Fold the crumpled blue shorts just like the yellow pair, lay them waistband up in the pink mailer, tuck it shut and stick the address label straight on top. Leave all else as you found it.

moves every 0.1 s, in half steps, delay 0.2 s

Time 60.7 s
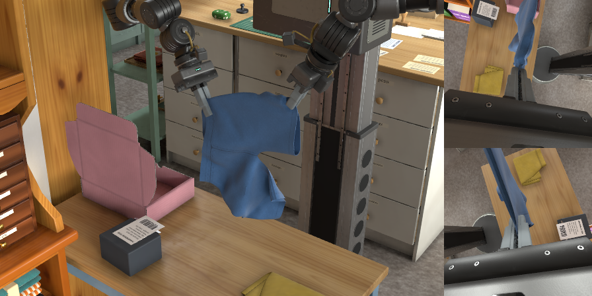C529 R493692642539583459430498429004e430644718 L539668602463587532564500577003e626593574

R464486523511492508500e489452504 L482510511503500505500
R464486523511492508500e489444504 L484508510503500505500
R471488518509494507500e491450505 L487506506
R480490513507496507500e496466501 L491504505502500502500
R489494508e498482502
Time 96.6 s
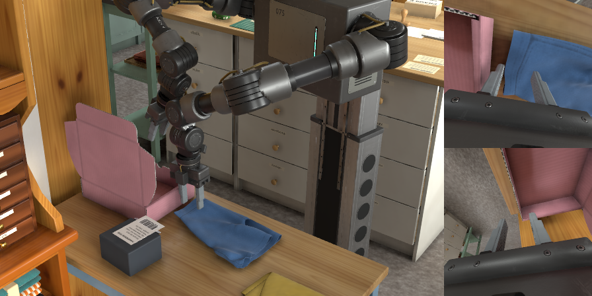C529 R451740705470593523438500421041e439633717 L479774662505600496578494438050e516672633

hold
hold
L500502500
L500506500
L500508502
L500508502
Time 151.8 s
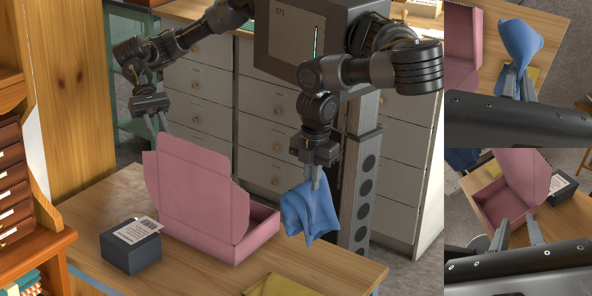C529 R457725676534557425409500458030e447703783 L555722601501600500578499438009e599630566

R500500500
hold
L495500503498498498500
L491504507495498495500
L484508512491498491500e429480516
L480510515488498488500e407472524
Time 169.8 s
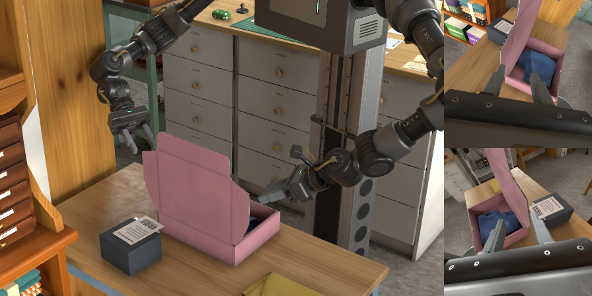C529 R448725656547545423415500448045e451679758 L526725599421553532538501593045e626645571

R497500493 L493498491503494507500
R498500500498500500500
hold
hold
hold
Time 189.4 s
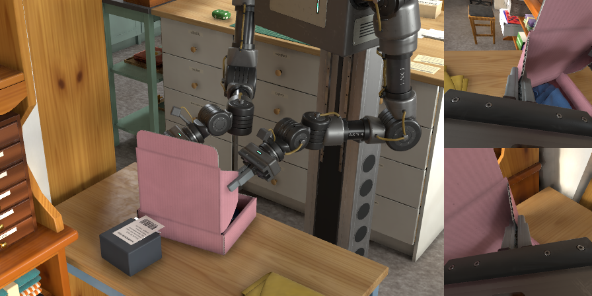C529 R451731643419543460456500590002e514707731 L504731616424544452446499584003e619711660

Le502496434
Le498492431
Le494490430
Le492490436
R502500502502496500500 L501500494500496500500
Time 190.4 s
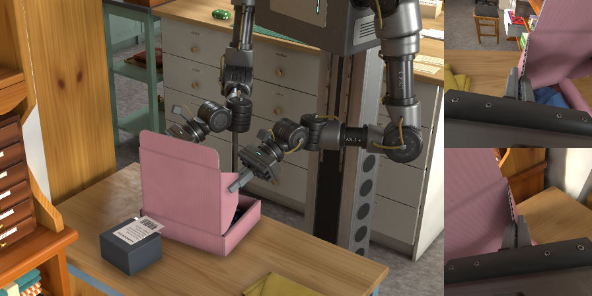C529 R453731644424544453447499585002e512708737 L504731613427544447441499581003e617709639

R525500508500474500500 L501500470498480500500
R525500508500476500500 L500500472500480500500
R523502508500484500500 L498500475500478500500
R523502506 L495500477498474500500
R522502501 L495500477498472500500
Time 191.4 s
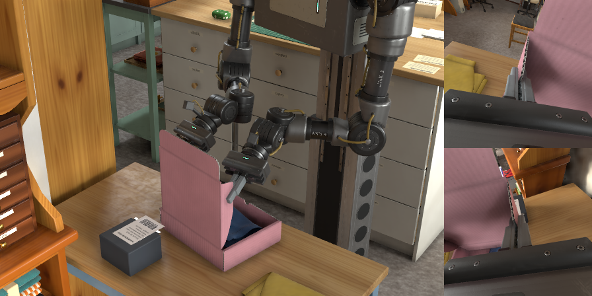C529 R465731647435543437431500572002e510711753 L503731600453543423414500552003e596711654

R520500499 L494500483500478498500
R516500500 L496500487500484500500e460490524
hold
L500500498500496500500
hold
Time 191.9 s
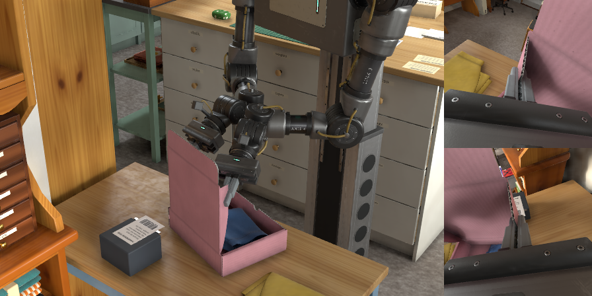C529 R470731647434544439432500573002e515711751 L501731596468543416406500535003e583709661

hold
R495502505500502500500 L501500504500504498500
R491502509500504500500 L500500512500512498500e523506510
R482502513500506500500 L499502520500520500500e538508516
R475502516500508500500 L496500526500524500500e547508507
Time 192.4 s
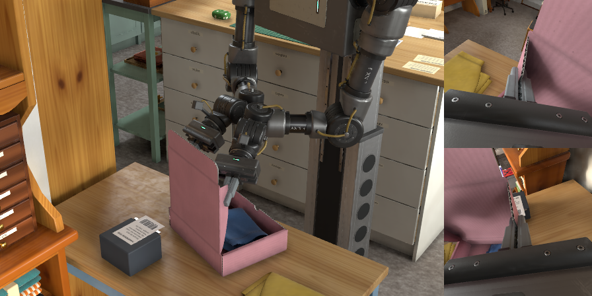C529 R470731647434544439432500573002e515711752 L501731597467544416407501537003e582709662

R473502518500508500500 L496500528500526500500
R473502516500508500500e488500502 L496500528500526500500
R473502516502508500500 L496500528500526500500
R473500516502508500500 L494500529500526500500
R478502515 L494500525500522500500
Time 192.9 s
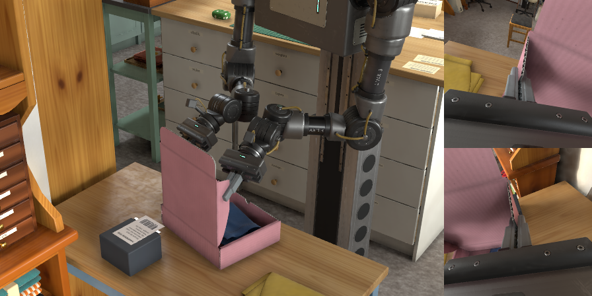C529 R464731651431544442436500577002e513711753 L500731604449544426418500557003e595711662

R484502510500504500500 L497500518500516500500
R491502505500504500500 L498500510
hold
hold
hold
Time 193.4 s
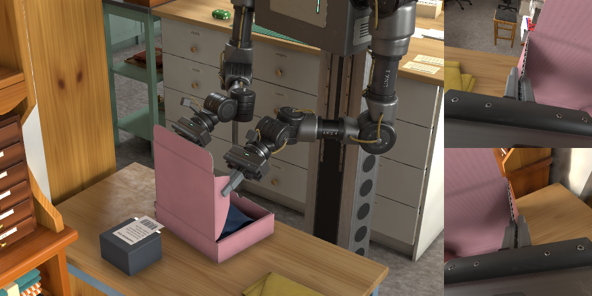C529 R460731654429544445439500579002e512711754 L500731608439544434427500568003e603712658

L498500500500500500540
L498500500500500500540
L498500500500500500539
hold
L500500500
hold
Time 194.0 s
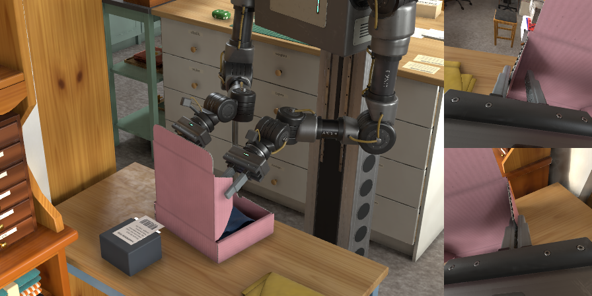C529 R460731654429544445439500579002e512711754 L499731608439544434427500568035e603712658

hold
hold
L508494511500500500495
L521486523
L535478538498500502500
L540474541497502504500
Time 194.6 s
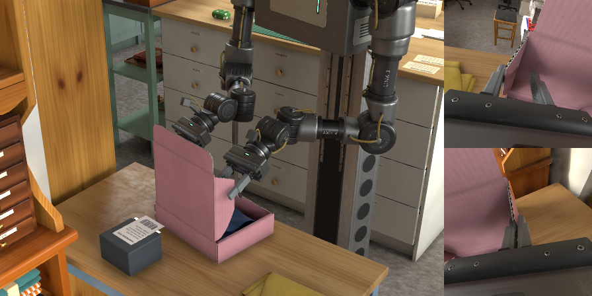C529 R460731654429544445439500579002e512711754 L500730609439544434427500568045e604712658

L533484521497514504500
L521498493500528502500
L515506480500534502500
L515508478500536502500e579470368
L517508482500536502500
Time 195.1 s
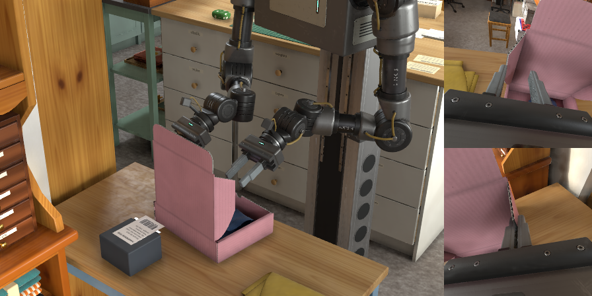C529 R460731654429543445439500579002e512711754 L508726616431541440434500575040e617711657

L519508483500538502500
L519506485500538502500
L519506483500538502500
L519506483500538502500
L519506483500538502500
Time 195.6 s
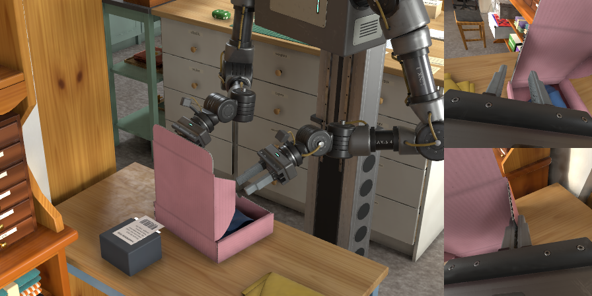C529 R460731654429543445439500579002e512711754 L513728611415540465462499592040e635700625

L519506481500538502500
L519506483500536500500
L506504485500536500500
L494504487502536500500
L484504485502538500500
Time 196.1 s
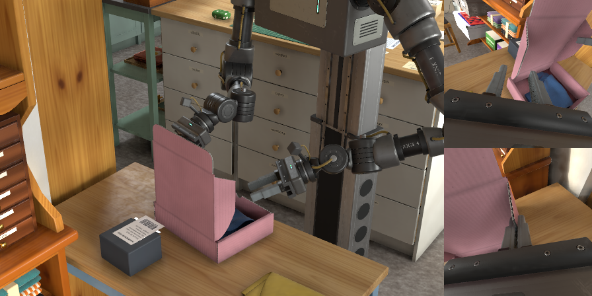C529 R460731654429544445439500579002e512711754 L518729607408538495494500600040e642684603

L482504487500538500500
L480502487500536500500
L479502489500536500500
L479502491500536500500
L481502491500536500500
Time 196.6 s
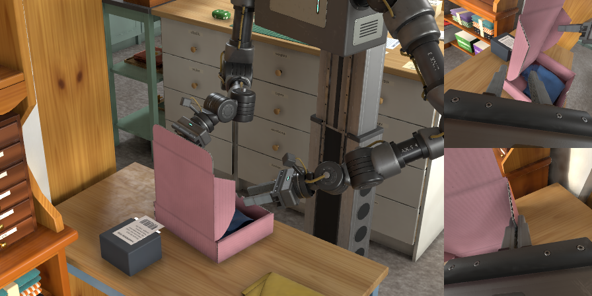C529 R460731654429544445439500579002e512711754 L515730604410537523524499597040e634677591

L481500489500536498500
L482502487500538498500
L482502487500538500500
L483502489500534500500
L487502490500528500500
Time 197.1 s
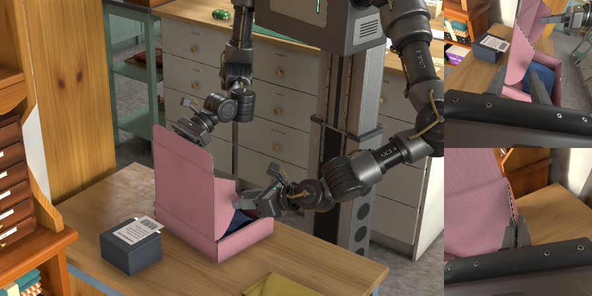C529 R460731654429544445439500579002e512711754 L510731601424537553557499582040e617673583

L491500493500520500500
L495500495500512498500
hold
L500500500498500500500
hold
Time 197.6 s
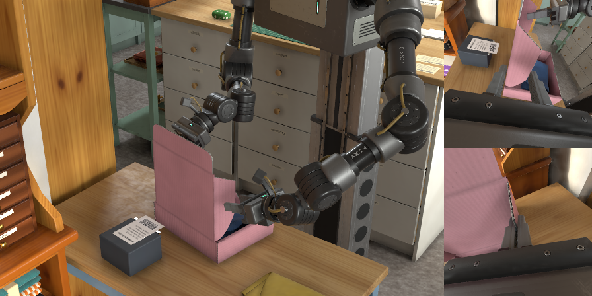C529 R460731654429544445439500579002e512711754 L507731599438537569574499567040e599668579

hold
L493500503
L486502510
L481502517
L476504523
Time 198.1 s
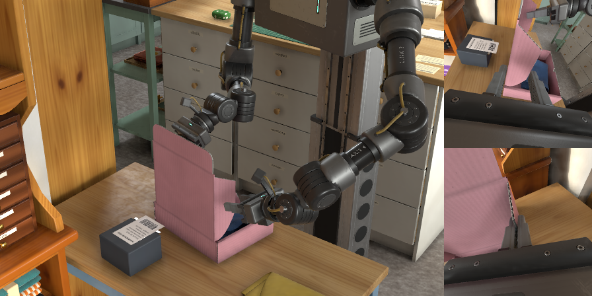C529 R460731654429544445439500579002e512711754 L507731599438537569574499567040e599668579

L474504526
L473504528
L474502526
L473502528
L475502529
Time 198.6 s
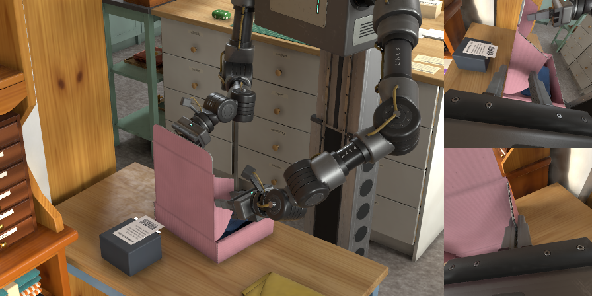C529 R460731654429544445439500579002e512711754 L501732605438537569574499567040e595670581

L475504529
L473504530
L473504530
L478502527
L485502518
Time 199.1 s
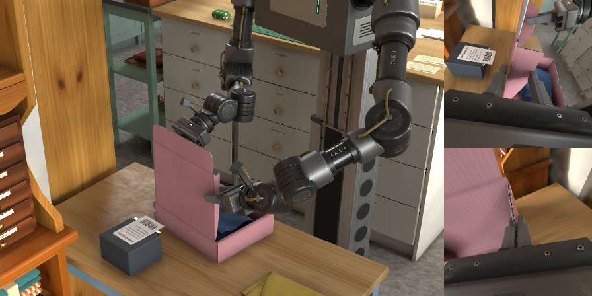C529 R460731654428543445439500579002e512711754 L494732612438537569574499567040e591673583

L493502509
hold
hold
L492500499500500500490
L486500496500500500490
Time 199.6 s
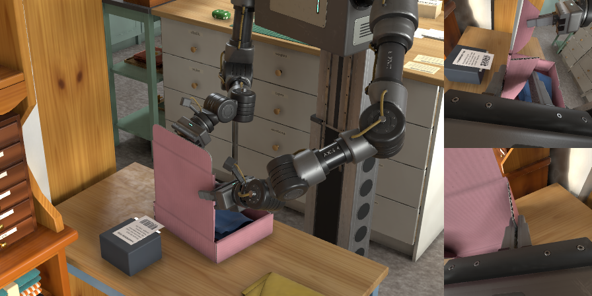C529 R460731654428543445439500579002e512711754 L491733616438537569574499567041e589674585

L483500493500500500490
L483500491500500500490
L489500492500498500490
L497500495500498500472
L500500498
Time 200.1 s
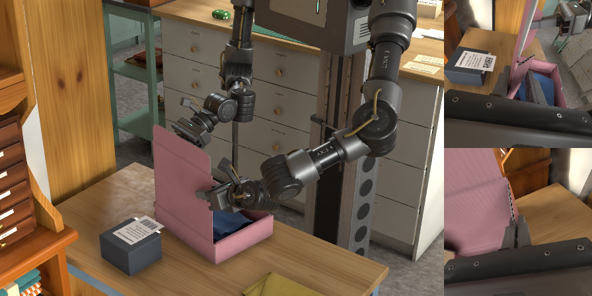C529 R460731654429544445439500579002e512711754 L488733614438537569574499567024e585674585

hold
hold
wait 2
R500500502500500500538
hold
hold
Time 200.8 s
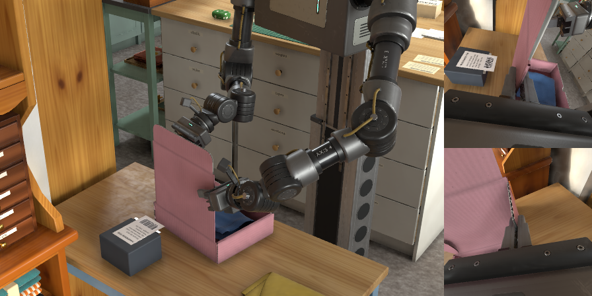C529 R460731654429543445439500579002e512711754 L488733614438537569574499567010e585674585

hold
R500500498
hold
hold
hold
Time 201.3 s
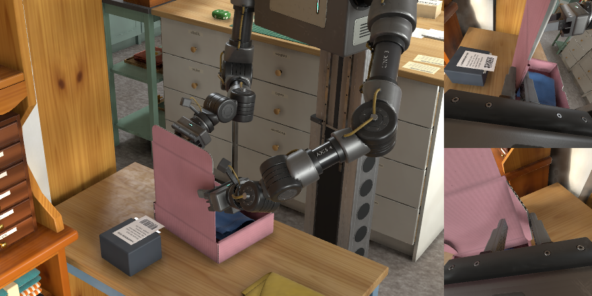C529 R460731654429544445439500579041e512711754 L488733614438537569574499567010e585674585

R505496505
R516488515
R528482527500498502500 L500500500500500500500
R541478537497496504500
R533482535495488503500 L502500500
R510492528495476503500 L504500499
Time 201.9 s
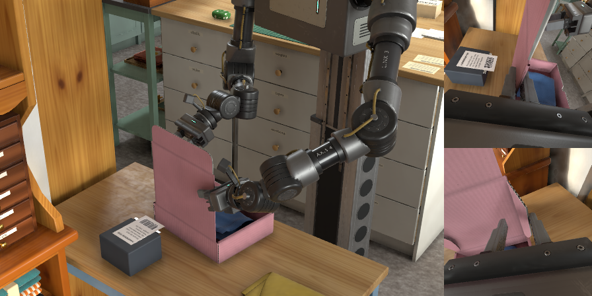C529 R463729657429543444438500579040e514711756 L488733614438537569574499567010e585674585

R490502525495468503500e409478593 L503500496500502500500
R484506524495464503500 L503500496
R484506524496464501500 L503500496500504500500
R488506525496462501500 L505500495
R492506525493462503500 L507500493
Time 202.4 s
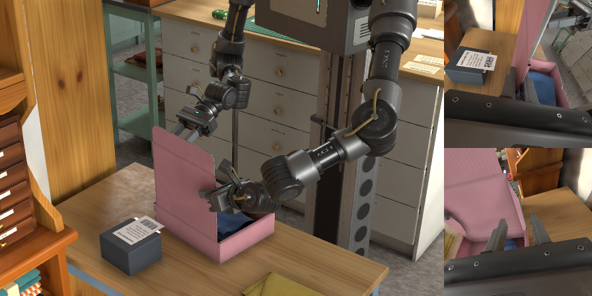C529 R466727664441539429423500564040e501708776 L488733613438537570575499566010e585673585

R490506525493462503500 L507500493500502500500
R490508525496462501500 L505500493500504498500
R488506526496462501500 L503500492
R488506523496462501500 L503500494498504500500
R490506513496462501500 L505500495
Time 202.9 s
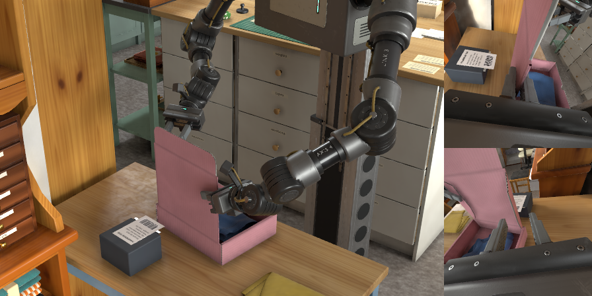C529 R463728671467534412407501536040e478693794 L490733612440537571576499565009e584672584

R492504499496462499500 L505500495500502500500
R494504485498464500500 L505500495500502500500
R496502475498464500500 L503500496
R496502471498462500500 L505500497500504500500
R496502473498462500500 L505500495
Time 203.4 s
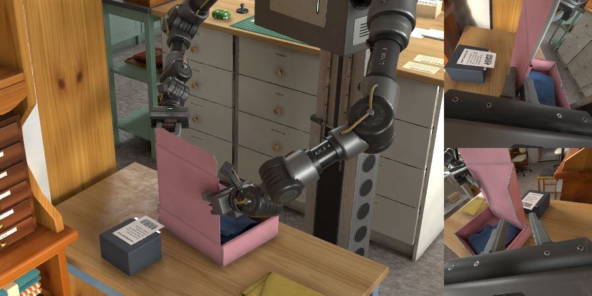C529 R461729673495530405400501506040e465682796 L491733611441537572577499563010e583671584

R496502475498464498500 L505500495
R496502475498464498500 L505500495500502500500
R496502475498464500500 L505500495
R496502475498464500500 L503500494500504500500
R495502477498464500500 L503500494
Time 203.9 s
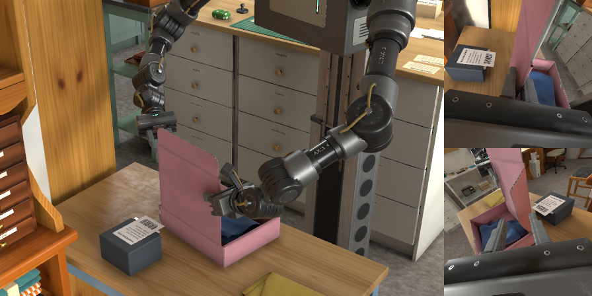C529 R460730666526528408404501473040e454679783 L491733610443537573578499562009e582670583

R495500479498466500500 L503500494
R496500483500474500500 L505500497500502500500
R500500490500484500500 L505500497
R501500496
hold
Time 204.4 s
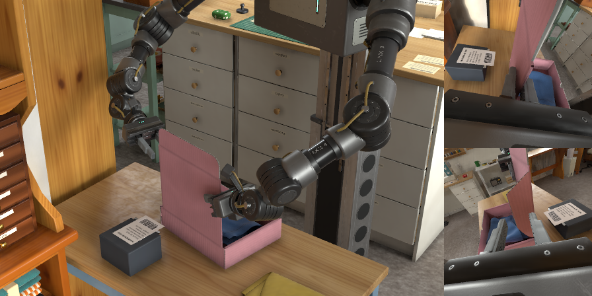C529 R459731660556526421418501443040e446674763 L492733608444537574580499560009e580668583

hold
hold
hold
R497500493500498500500
R494500485500494500500
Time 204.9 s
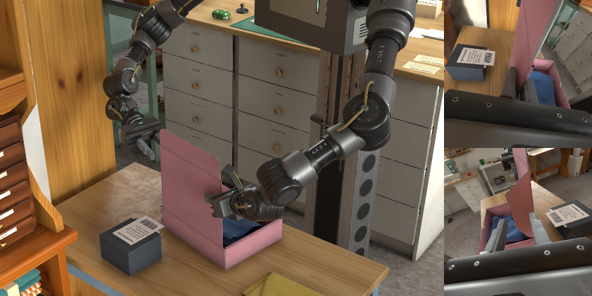C529 R459731659558526423420501440040e446673761 L493733608445537574580499560009e580668583

R489500476500490500500
R488500470500488500500
R497500467500490500500
R509500469
R516500472
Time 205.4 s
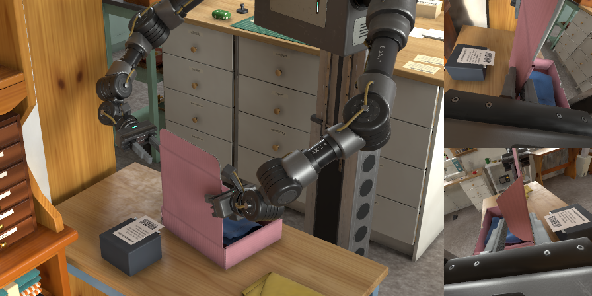C529 R457731654563525427424501435040e445671751 L493733608445537574580499560009e580668583

R523500471
R527502472
R527502472
R527500472
R529500472
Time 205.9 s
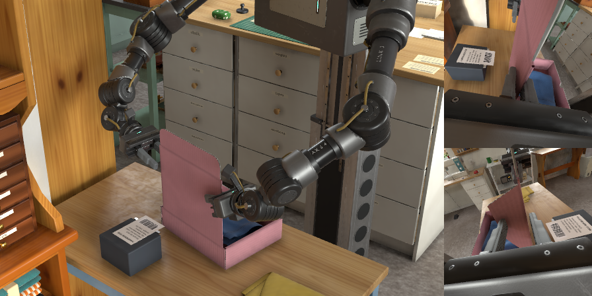C529 R462731646564525428425501434041e447672744 L493733608445537574580499560009e580668583

R531502470
R531504472
R524502477
R517500482
R507500491
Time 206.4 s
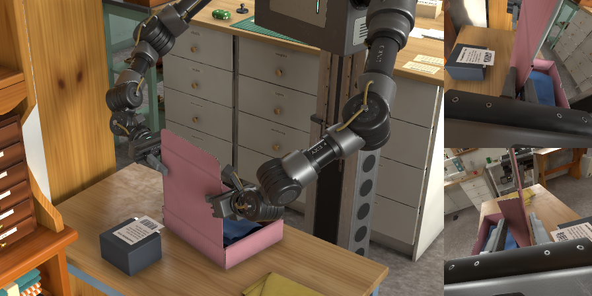C529 R469731640564525428425501434041e449674740 L493733608445537575580499560009e580668583

hold
R498500500
hold
hold
R497500493500496500460
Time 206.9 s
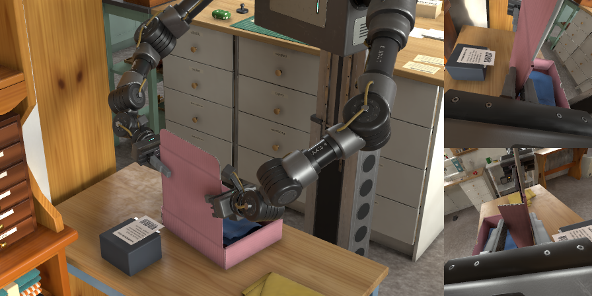C529 R471732638564525428425501434041e450675738 L493733608444537574580499560009e580668583

R494500489500490500500
R490500484500488500500
R492500487500488500500
hold
R500500498502496502500
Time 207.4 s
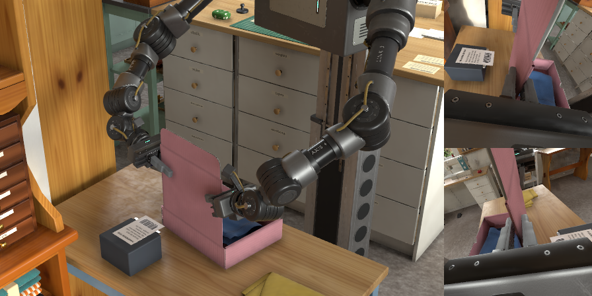C529 R469731635569525432429501429010e451672731 L493733608445537575580499560009e580668583

hold
hold
hold
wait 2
L504500503500500500533
L505500507
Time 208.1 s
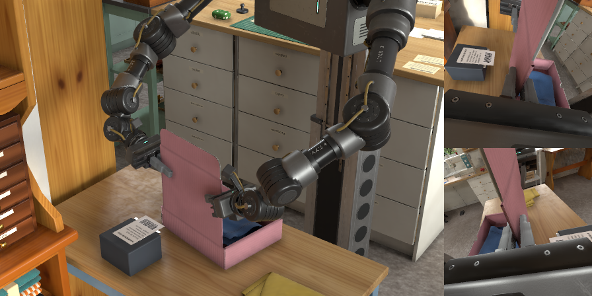C529 R469731635570526434431501427009e451670726 L493733608445537574580499560009e580668583

R500500500500500500500 L509500509
L509500509
L509500507
L509498505
L513496496
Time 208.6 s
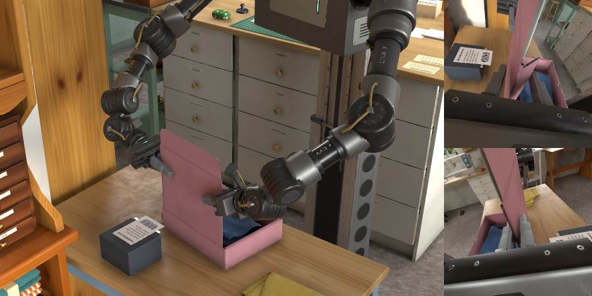C529 R469731635570526434431501427009e451670726 L494733610445537574580499560042e583669582

L517494484
L524488473
L532486464
L536484461
L536484463
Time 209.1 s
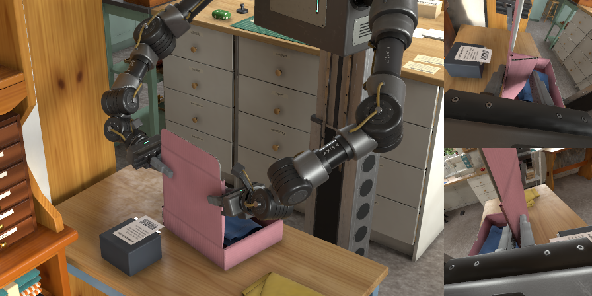C529 R469731635571526434431501427009e451670726 L499731607445537574580499560044e586668581

L531484466
L529484466
L525488471
L519492481
L510496489
